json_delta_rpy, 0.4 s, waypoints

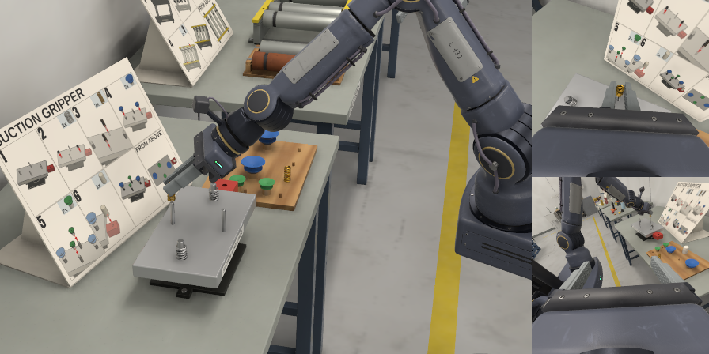R 394 -134 320, -13 95 -27, 98 8 -20, 110. L 551 542 167, 59 49 -64, 64 -77 0, 14. Camera -351 1575 951, 49 -72 -49, -82 -57 1

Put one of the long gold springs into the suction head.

{"right": {"position": {"x": 0.0, "y": 0.1, "z": 0.0}, "rotation": {"roll": 0.0, "pitch": -0.1, "yaw": 0.0}}, "left": {"position": {"x": -0.7, "y": -0.4, "z": -8.2}, "grip": 0.07}}
